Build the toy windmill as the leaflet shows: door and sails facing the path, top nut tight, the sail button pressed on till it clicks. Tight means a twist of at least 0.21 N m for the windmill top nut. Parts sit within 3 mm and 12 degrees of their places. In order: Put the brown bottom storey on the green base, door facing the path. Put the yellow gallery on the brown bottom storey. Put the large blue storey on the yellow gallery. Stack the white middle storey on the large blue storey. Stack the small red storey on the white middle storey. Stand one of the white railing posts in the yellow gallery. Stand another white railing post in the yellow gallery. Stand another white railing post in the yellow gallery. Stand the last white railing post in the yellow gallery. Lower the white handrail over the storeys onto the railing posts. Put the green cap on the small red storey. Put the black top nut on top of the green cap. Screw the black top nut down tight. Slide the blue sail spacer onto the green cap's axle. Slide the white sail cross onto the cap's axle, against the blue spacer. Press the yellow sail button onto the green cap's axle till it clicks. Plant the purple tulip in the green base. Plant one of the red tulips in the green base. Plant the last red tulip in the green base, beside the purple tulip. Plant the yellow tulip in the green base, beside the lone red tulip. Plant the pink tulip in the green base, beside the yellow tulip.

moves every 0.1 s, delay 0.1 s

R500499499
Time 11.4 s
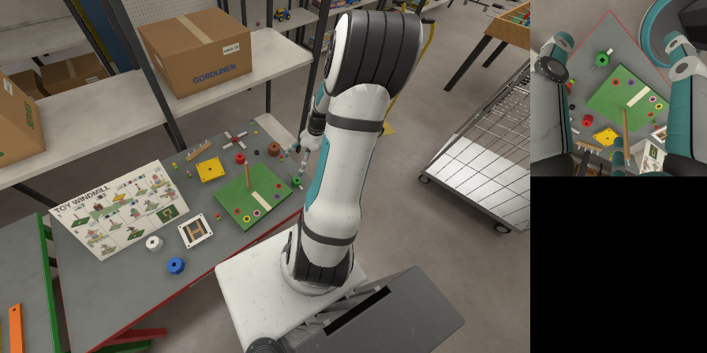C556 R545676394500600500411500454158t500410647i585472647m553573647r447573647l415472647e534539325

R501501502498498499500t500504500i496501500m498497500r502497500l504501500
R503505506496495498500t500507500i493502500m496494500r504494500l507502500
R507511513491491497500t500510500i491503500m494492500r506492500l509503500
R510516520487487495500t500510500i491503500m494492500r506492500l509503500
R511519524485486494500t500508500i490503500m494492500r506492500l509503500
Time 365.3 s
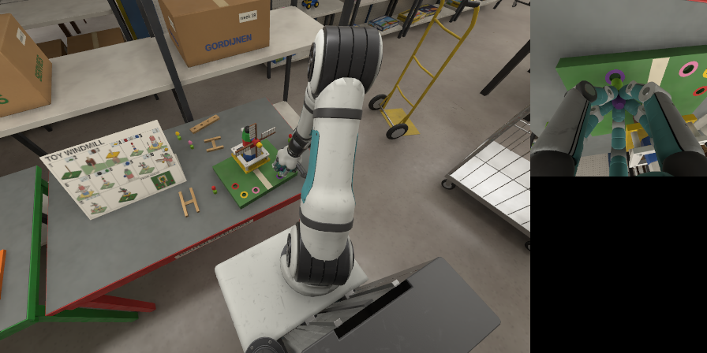C556 R518700395474596513411471535013t500485646i515495646m509511646r492511647l487496646e531549340

R502501499500500499500
R501503499500500498500
R500504499
R500504499
R501503499
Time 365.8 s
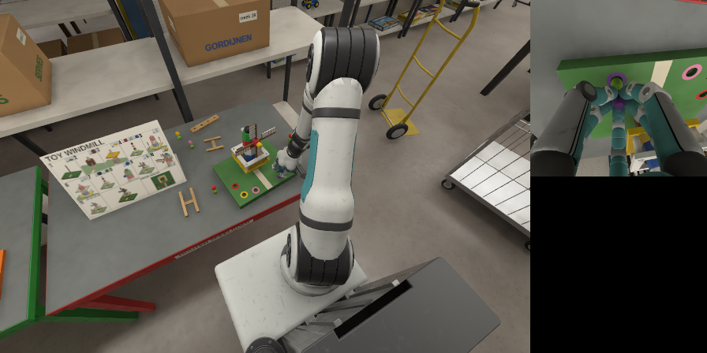C556 R519701395476596512411473535013t500485646i515495646m509511646r492511647l487496646e531550341

hold
R501501499
R500502499
R500502499
R501502499
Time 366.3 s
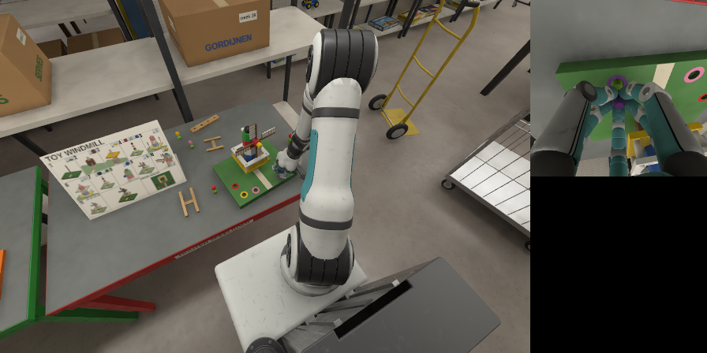C556 R519703395476596512411473535013t500485646i515495646m509511646r492511647l487496646e531551342

R501502498
hold
hold
R500500499
Rt501510495i487504492r505491494
hold
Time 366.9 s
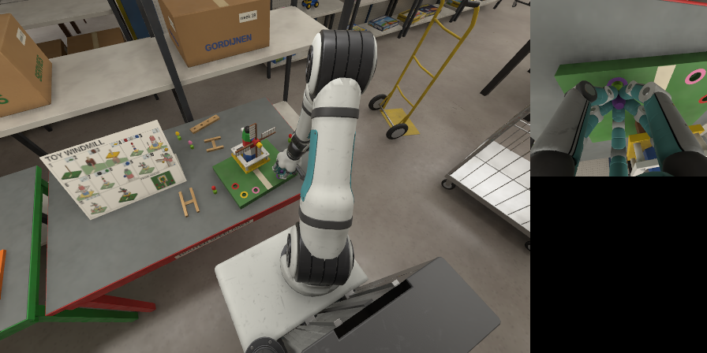C556 R519704395476596513411473535013t500485646i515495646m509511646r492511647l487496646e531552343

hold
hold
hold
R500500498
hold
hold
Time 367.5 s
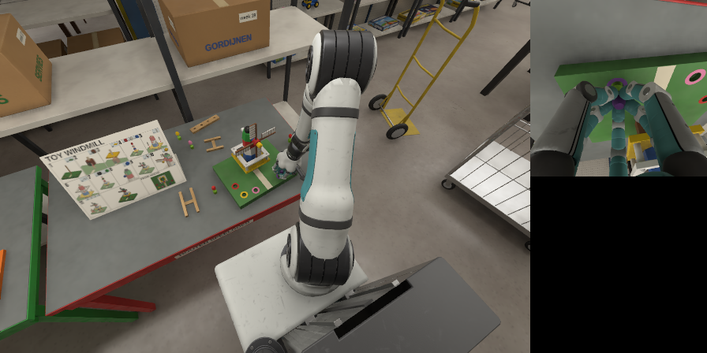C556 R519704395476596513411473535013t500485646i515495646m508512646r492511647l487496646e531552343

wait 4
Rt501508496i489503494m496492495r505493496l509502495
Rt500503498i496501498m498497498r502497498l503501498
Rt500499500i501500500m500501500r499500500l499500500
hold
Rt500499500m501500500r499500500
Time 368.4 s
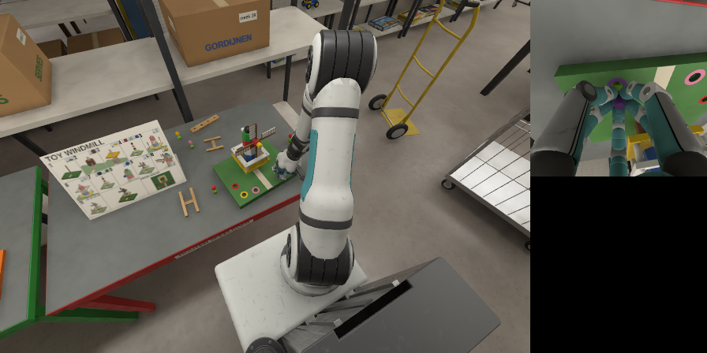C556 R519704394476596513410473535015t500484646i516495646m509513647r491512647l486496646e531552343

Rt500499500i501499500m501500500r500501500l499499500
Rt500497500i502499500m502502500r499502500l498499500
R501499500t500494500i507498500m504505500r496507500l493497500
Ri506498500r496506499
Ri503499500
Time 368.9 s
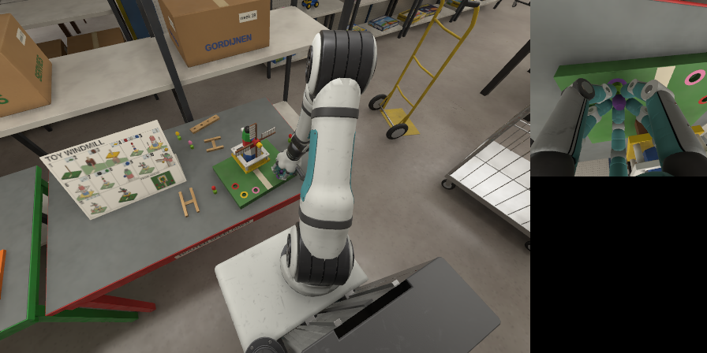C556 R519704395476596512410473535022t500480646i518494646m511515647r489514647l483494646e531552343

hold
Rl499500500
hold
hold
R502493498
R503485496501500501500
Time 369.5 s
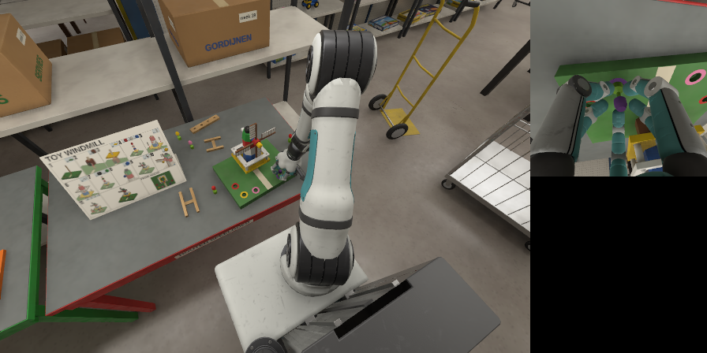C556 R519704394476596512410473535030t500477647i522493646m514518647r486519646l478493646e531552343

R502476490502500501500
R496471482502499500500t500499500i501500500m501501500r500501500l499500500
R479478471500495498500
R462490463497492495500
R451499462496489494500
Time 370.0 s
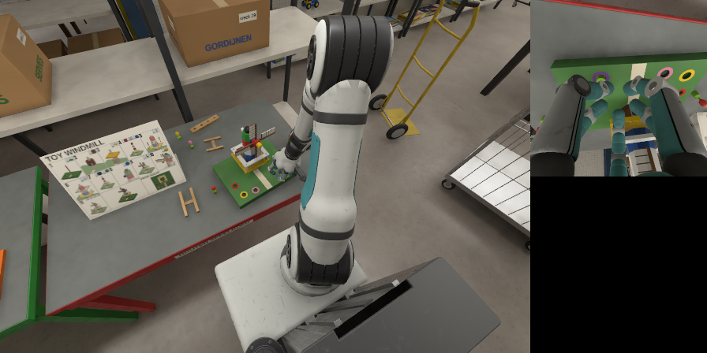C556 R513693385476596513409474531031t500476647i522493646m514519647r486519646l477493646e529542332

R446502465496487494500
R444505468496485495500
R444507472497484496500
R443508478499483496500
R441508484500483496500
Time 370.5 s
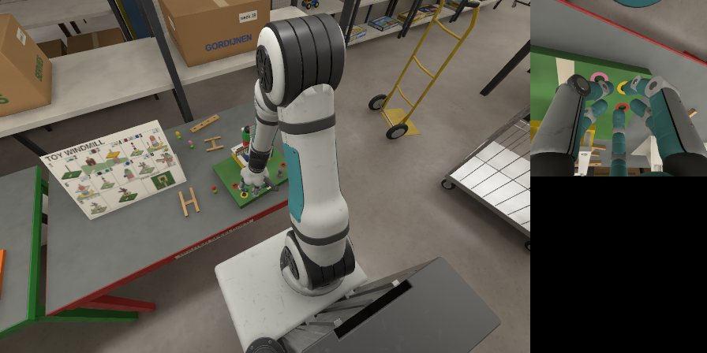C556 R484695368486599502401486506032t500476647i523493646m514519647r486519646l477493647e512541326

R440509497501485497500
R441509509501487497500
R444505521500491496500
R450499528499495496500
R463493526500498495500
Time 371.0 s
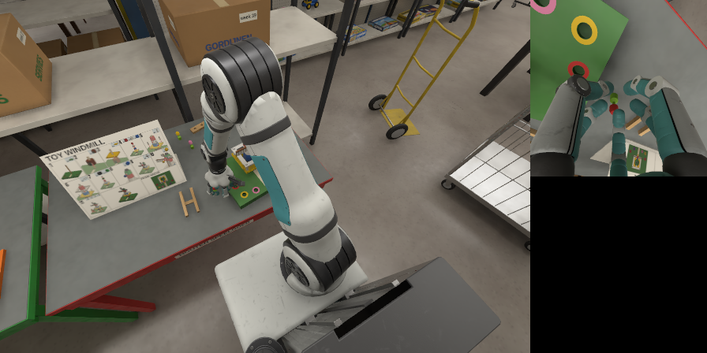C556 R452699371494600500402494483032t500476647i523493646m514519647r486519646l477493647e492549328

R476491520500500495500
R488500510
R497510502
R501508499
R502502499
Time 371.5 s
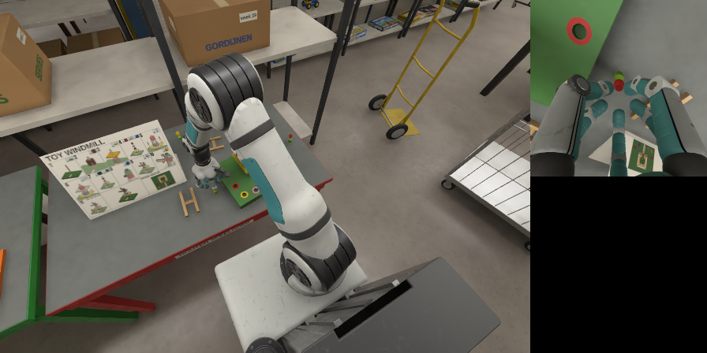C556 R443700378500600500402500482032t500476647i523493646m514519647r486519646l477493647e485556331

hold
hold
hold
R501499500
hold
R502499501
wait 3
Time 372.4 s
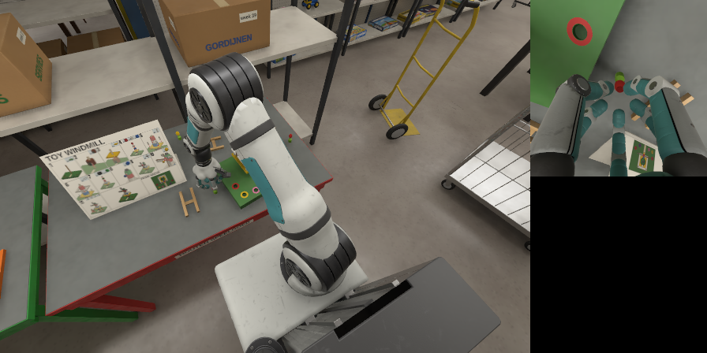C556 R443700378500600500402500482032t500476647i523493646m514519647r486519646l477493647e485557332

R502506498
R502514497
R502517498
R501515499
R501512500
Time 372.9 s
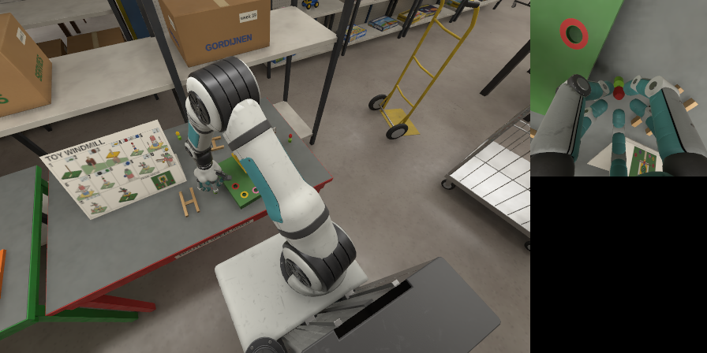C556 R443705378500600500402500482032t500476647i523493646m514519647r486519646l477493647e483559334

R502509500
R502504500
R501501499
hold
Rt500503500i497501500m497497500r501497500l503501500
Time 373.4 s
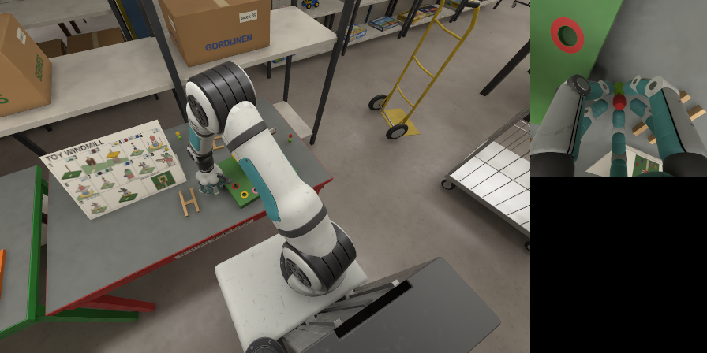C556 R443710378500600500402500482032t500476647i523493646m514519647r486519646l477493647e481562335

Rt500505500i496501500m496496500r502496500l505501500
Rt500505500i496501500m496496500
Rt500505500i495501500m496495499r503496500l505502500
Rt500505500i495501500m497495499r503496500l505502500
Rt500505500i495501500m497495500r503496500l505502500
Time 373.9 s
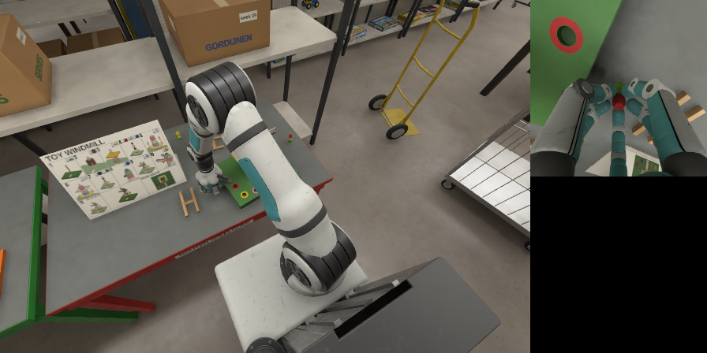C556 R443710378500600500402500482021t500482647i518494647m510515647r488516647l482494647e481562335

Rt500505500i495502500m497496500r503496500l505502500
Rt500500499i495502500m500500499r503496500l501500500
Rt500503498i496501498m497495497r503497498l504501497
Rt500507496i492503494m494491494r505493494l509503494
Rt500510495i488504492m492488492r508490492l513504492
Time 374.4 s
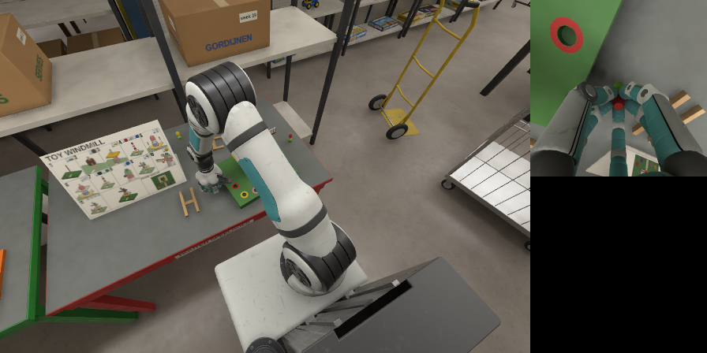C556 R443710378500600500402500482015t500484647i514495648m509513647r491512648l485495647e481562335

hold
Rm492489493
R501495500
R501489499
R502480499500500499500
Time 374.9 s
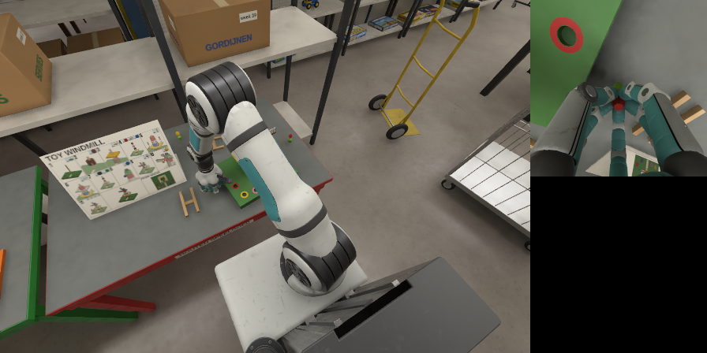C556 R443709378500600500402500482013t500486646i514495646m508512647r491512646l486496646e482562335

R504469498501499498500
R517466498503495495500
R539471498505489490500
R548485500505486487500
R541501503504484488500
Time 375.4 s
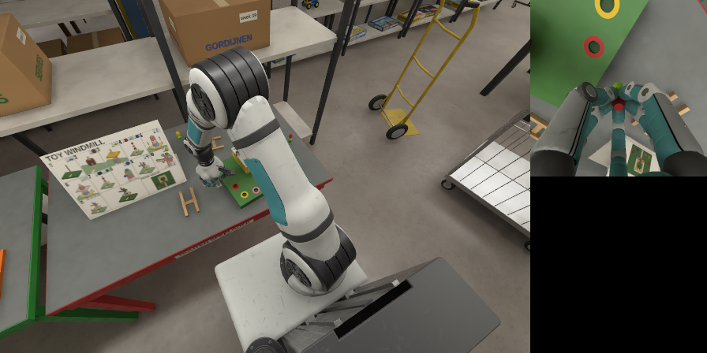C556 R452695377508600504404509474013t500486646i514495646m508512647r491512646l486496646e488551328

R527513505502486491500
R515516505501493495500
R507512504
hold
R502500500
